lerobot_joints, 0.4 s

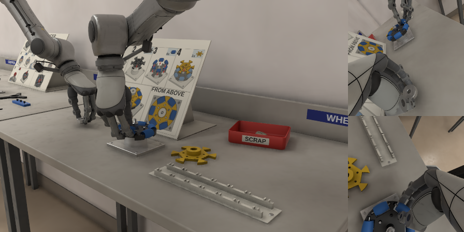R joints 87 13 -92 89 -93 80 39, 460 112 866, 35 36 -87, -47 -73 -49, 14, tips 16 36 133, 26 66 135, 7 66 134, -11 47 60. L joints 67 98 -118 130 78 -5 -19, 397 401 824, 0 0 -100, -54 84 0, 21, tips 15 -31 134, 27 -70 135, 7 -66 134, -11 -46 60. Torso joints 734. Camera 243 -661 1114, 39 88 -26, 91 -40 0
{"right_j1.pos": 86.9, "right_j2.pos": 13.4, "right_j3.pos": -91.8, "right_j4.pos": 88.8, "right_j5.pos": -93.5, "right_j6.pos": 80.0, "right_j7.pos": 38.6, "right_grip.pos": 13, "right_thumb_x.pos": 16.3, "right_thumb_y.pos": 36.1, "right_thumb_z.pos": 133.1, "right_index_x.pos": 26.3, "right_index_y.pos": 66.4, "right_index_z.pos": 135.2, "right_middle_x.pos": 6.7, "right_middle_y.pos": 66.0, "right_middle_z.pos": 134.5, "right_ring_x.pos": -10.9, "right_ring_y.pos": 46.7, "right_ring_z.pos": 60.4, "left_j1.pos": 66.9, "left_j2.pos": 98.3, "left_j3.pos": -117.7, "left_j4.pos": 130.2, "left_j5.pos": 77.9, "left_j6.pos": -5.0, "left_j7.pos": -18.8, "left_grip.pos": 20, "left_thumb_x.pos": 15.3, "left_thumb_y.pos": -30.8, "left_thumb_z.pos": 134.0, "left_index_x.pos": 26.6, "left_index_y.pos": -70.1, "left_index_z.pos": 134.8, "left_middle_x.pos": 7.0, "left_middle_y.pos": -66.1, "left_middle_z.pos": 134.1, "left_ring_x.pos": -10.8, "left_ring_y.pos": -46.3, "left_ring_z.pos": 59.8, "t1.pos": 733.6}

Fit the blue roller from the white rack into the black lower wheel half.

{"right_j1.pos": 85.9, "right_j2.pos": 12.9, "right_j3.pos": -92.6, "right_j4.pos": 87.9, "right_j5.pos": -94.3, "right_j6.pos": 79.3, "right_j7.pos": 38.4, "right_grip.pos": 1, "right_thumb_x.pos": 16.1, "right_thumb_y.pos": 40.1, "right_thumb_z.pos": 131.9, "right_index_x.pos": 26.0, "right_index_y.pos": 64.1, "right_index_z.pos": 134.3, "right_middle_x.pos": 6.9, "right_middle_y.pos": 64.6, "right_middle_z.pos": 133.7, "right_ring_x.pos": -10.9, "right_ring_y.pos": 46.0, "right_ring_z.pos": 60.2, "left_j1.pos": 67.1, "left_j2.pos": 98.2, "left_j3.pos": -117.9, "left_j4.pos": 130.1, "left_j5.pos": 78.4, "left_j6.pos": -5.0, "left_j7.pos": -19.3, "left_grip.pos": 6, "left_thumb_x.pos": 11.3, "left_thumb_y.pos": -57.8, "left_thumb_z.pos": 124.5, "left_index_x.pos": 22.8, "left_index_y.pos": -49.4, "left_index_z.pos": 126.9, "left_middle_x.pos": 7.0, "left_middle_y.pos": -60.5, "left_middle_z.pos": 132.0, "left_ring_x.pos": -10.8, "left_ring_y.pos": -46.3, "left_ring_z.pos": 59.8, "t1.pos": 733.4}
